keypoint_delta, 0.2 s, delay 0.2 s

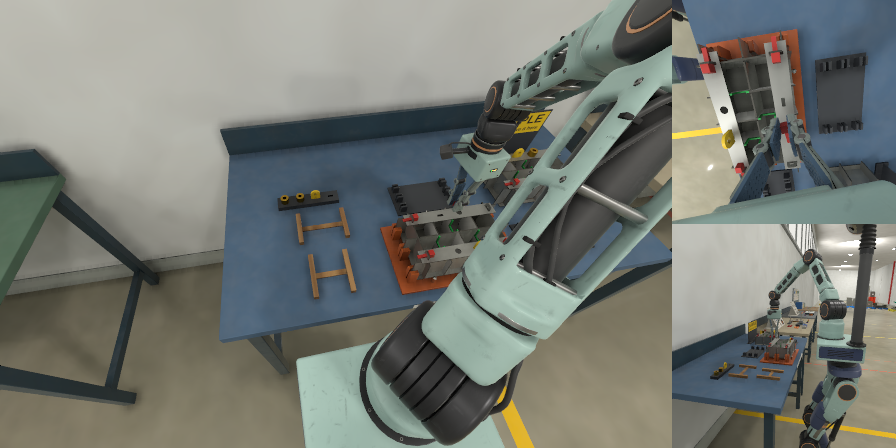R 317 571 491, -1 100 -1, -30 1 95, 13. Base. Camera 728, 0 81 59, 100 0 0

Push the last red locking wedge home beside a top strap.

R563519513494500513507499490 B500500500
